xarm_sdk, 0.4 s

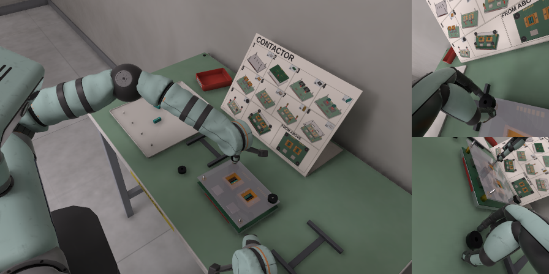R 476 -238 873, 0 0 -100, 70 71 0, 26, tips 13 13 104, 13 66 106, 6 36 62. L 614 21 930, 1 1 -100, -57 -82 -1, 12, tips 14 -22 105, 12 -55 106, 6 -38 53. Base. Camera 211 -488 1647, 36 61 -70, 86 -51 0
right.set_servo_cartesian([476.1, -238.3, 873.2, 179.9, -0.1, 135.5])
right.set_gripper_position(273)
right.move_thumb(13.2, 12.6, 104.5)
right.move_index(12.7, 65.8, 105.7)
right.move_middle(5.7, 36.4, 61.9)
left.set_servo_cartesian([614.4, 20.8, 930.0, -179.5, -0.1, -34.7])
left.set_gripper_position(127)
left.move_thumb(13.8, -21.8, 104.5)
left.move_index(12.4, -55.0, 105.6)
left.move_middle(5.7, -37.9, 52.6)
base.move(0.0, 0.0, 0.0)

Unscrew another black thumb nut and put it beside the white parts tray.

right.set_servo_cartesian([476.1, -238.5, 873.0, 179.9, -0.2, 135.5])
right.move_thumb(13.2, 12.2, 104.5)
right.move_middle(5.7, 36.5, 61.4)
left.set_servo_cartesian([614.5, 21.6, 933.7, -179.6, -0.1, -34.6])
left.set_gripper_position(0)
left.move_thumb(15.1, -34.9, 101.3)
left.move_index(14.5, -41.0, 100.8)
left.move_middle(5.8, -37.9, 52.6)
base.move(0.0, -0.1, 0.0)
